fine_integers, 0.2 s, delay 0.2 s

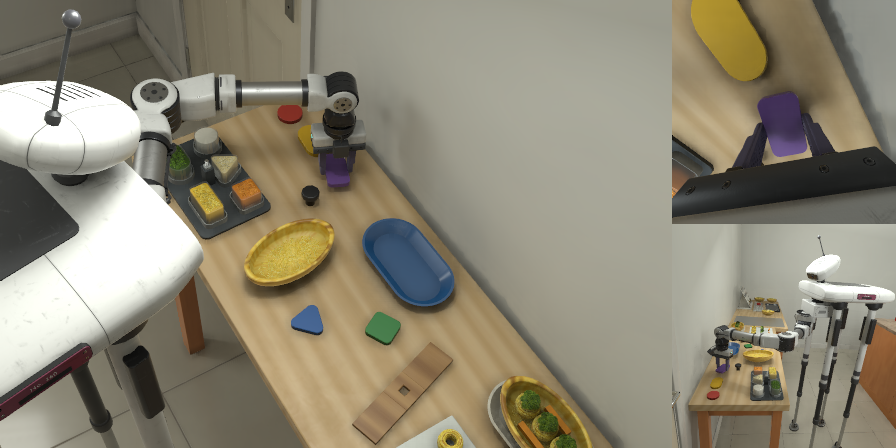R 775 86 34, 0 0 -100, 83 -56 0, 49. Base. Camera -113 -763 1418, 45 42 -79, 73 -69 5
77536,8602,3443,27772,14666,17,4882,0,0,0

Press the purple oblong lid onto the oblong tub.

74463,9969,8966,27306,15507,50,3541,-3,9,0
